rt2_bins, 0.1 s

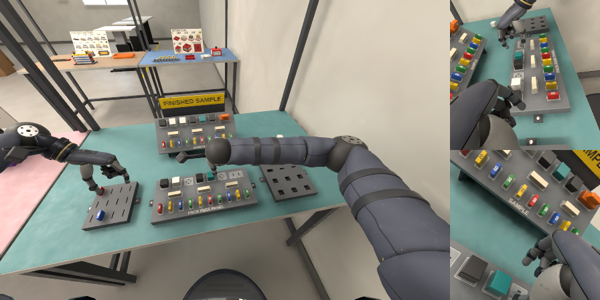R 505 46 82, 1 -1 -100, 99 16 1, 25, tips 15 19 124, 15 75 125, 6 43 73, -10 40 64, -21 39 59. L 387 355 140, -37 -20 -91, -49 87 0, 42, tips 15 -8 124, 15 -86 125, 6 -44 74, -10 -40 66, -22 -39 59. Base. Head 0 45. Camera 131 1 553, 71 0 -71, 0 -100 0

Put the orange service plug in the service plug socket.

0 136 118 132 129 129 124 189 128 128 128 128 128 128 128 128 128 128 128 128 128 128 128 128 128 128 128 128 128 145 128 128 128 128 128 128 128 128 128 128 128 128 128 128 128 128 128 128 128 128
